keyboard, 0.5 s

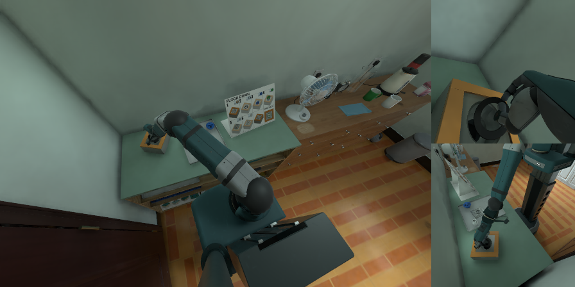R -451 819 593, -20 96 18, -72 -27 64, 0, tips 18 37 106, 18 58 108, 6 44 65. Base. Camera 1728, 0 85 53, 100 0 0

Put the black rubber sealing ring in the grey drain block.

> f5
